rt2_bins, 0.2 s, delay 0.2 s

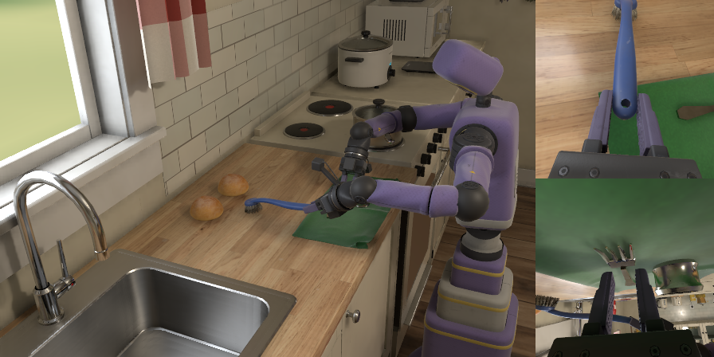R 372 158 21, 2 63 -78, -100 4 0, 20. L 387 387 85, 81 -23 -54, -27 -96 1, 23. Camera -70 1493 759, 42 -79 -44, -90 -44 -5

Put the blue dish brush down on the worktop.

0 126 116 153 129 128 122 62 129 125 130 127 127 123 204
